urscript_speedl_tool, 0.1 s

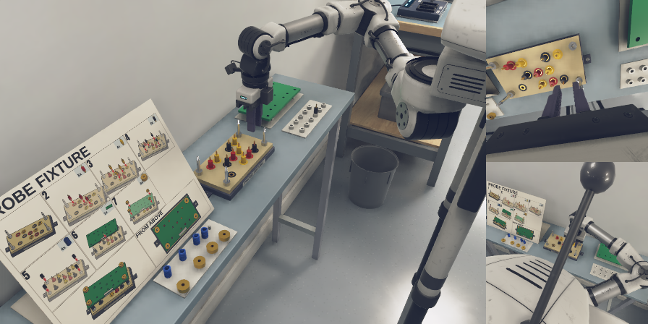R 23 605 942, -1 100 0, 51 0 86, 23. Base. Camera 710, -1 61 79, 100 1 0

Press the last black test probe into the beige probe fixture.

speedl(in_tool([-0.052, 0.208, -0.006, 0.00, 0.00, 0.00]), a=5)
rq_move(203)
set_base([0.000, 0.000, 0.00])
